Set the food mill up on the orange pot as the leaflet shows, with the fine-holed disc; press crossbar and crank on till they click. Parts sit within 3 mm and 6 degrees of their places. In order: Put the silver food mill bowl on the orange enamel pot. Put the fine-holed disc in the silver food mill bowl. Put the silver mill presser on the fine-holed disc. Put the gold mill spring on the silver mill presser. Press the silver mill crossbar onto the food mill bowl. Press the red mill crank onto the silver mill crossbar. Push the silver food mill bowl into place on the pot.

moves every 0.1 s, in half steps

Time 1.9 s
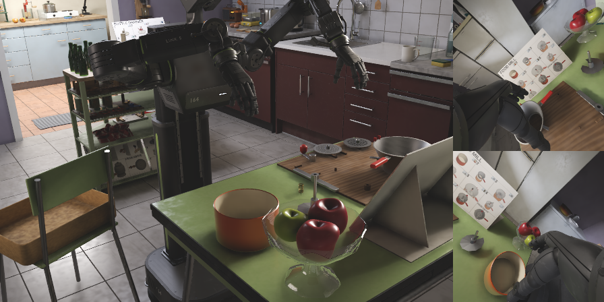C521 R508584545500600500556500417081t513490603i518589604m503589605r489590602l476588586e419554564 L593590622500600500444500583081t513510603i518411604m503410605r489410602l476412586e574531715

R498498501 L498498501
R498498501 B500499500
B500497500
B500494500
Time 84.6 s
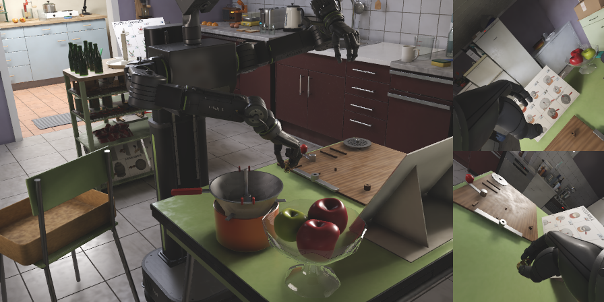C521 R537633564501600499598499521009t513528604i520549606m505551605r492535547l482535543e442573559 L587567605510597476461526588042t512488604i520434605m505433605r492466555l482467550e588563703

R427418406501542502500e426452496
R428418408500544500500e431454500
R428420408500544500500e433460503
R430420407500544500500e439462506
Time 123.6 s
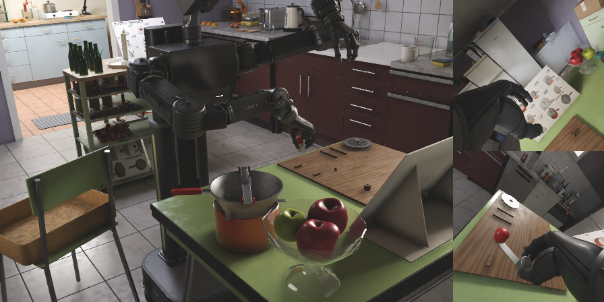C521 R556639613502600502598498519016t512525604i520554605m504553605r492535547l482535543e467598571 L587567605510597476461526588042t512488604i520434605m505433605r492466555l482467550e588564703

R432446380503544501500
R433446379503544501500
R433448379503544501500
R432448380503544501500
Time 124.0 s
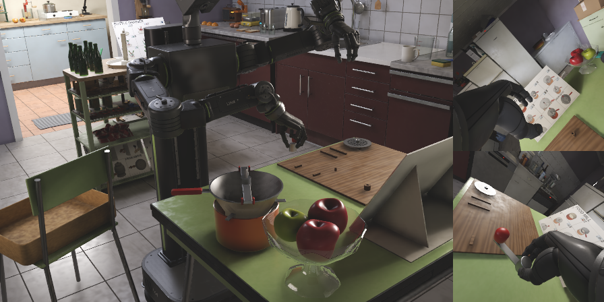C521 R546630594503600503600497495016t513525604i520554605m505553605r491535547l482535543e452594563 L587567605510597476461526588042t512488604i520434605m505433605r492466555l482467550e588564703

R433448382503544501500e417466471
R432446380503544501500
R432448380503544501500
R432446380502544499500
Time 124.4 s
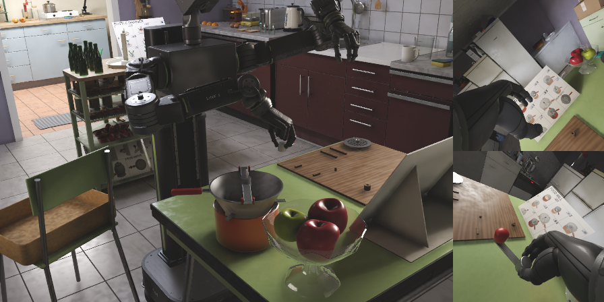C521 R535622574504600504595498470016t513525604i520554605m505553605r491535547l482535543e439589558 L587567605510597476461526588042t512488604i520434605m505433605r492466555l482467550e588564703

R433448382500544500500e429460489
R433448382501544502500e435450492
R433446382503544501500t502513496i499492498m500495498r500501500e445450495
R433446382503544501500t502511497i499493498e447450499 Le501502497
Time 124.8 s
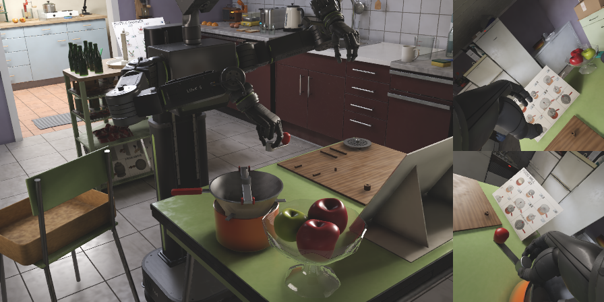C521 R524613554505600504585498447016t513525604i520554605m505553605r491535547l482535543e428582557 L587567605510597476461526588042t512488604i520434605m505433605r492466555l482467550e588564703

R433446382502544499500t502513496i499492498e453448502
R434446383502544499500t501511497i498493498e462452503
R437452388502542499500t501513496i498492497e467456505
R441462395502538499500t501515495i498491497m500494498e474468505
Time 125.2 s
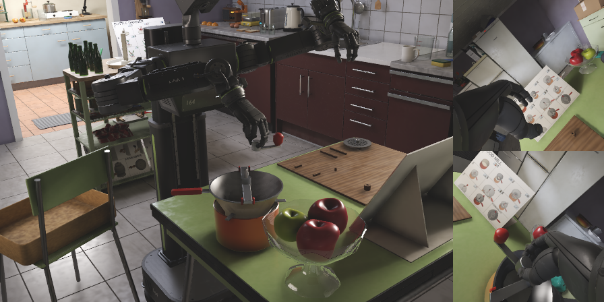C521 R514605535506600504570499428016t513525604i520554605m505553605r491536547l482535543e420575557 L587567605510597476461526588042t512488604i520434605m505433605r492466555l482467550e588564703

R453486416500532500500t502516495i499490497e485484503
R464514437500526500500e491500501
R477534465498518501500m500493497
R487544484t501510498i499493498m501496499
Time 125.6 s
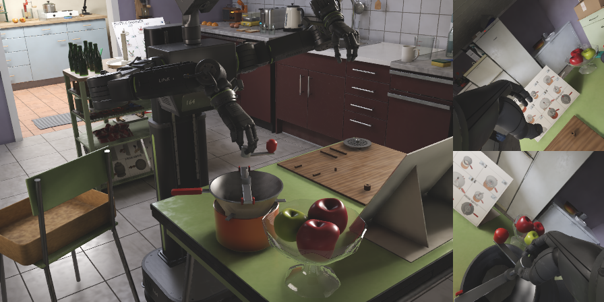C521 R508605523507600504557499418016t513525604i520554605m505553605r491536547l482535543e418573558 L587567605510597476461526588042t512488604i520434605m505433605r492466555l482467550e588564703

R495534496t501510497
hold
R498506501m500496498
hold
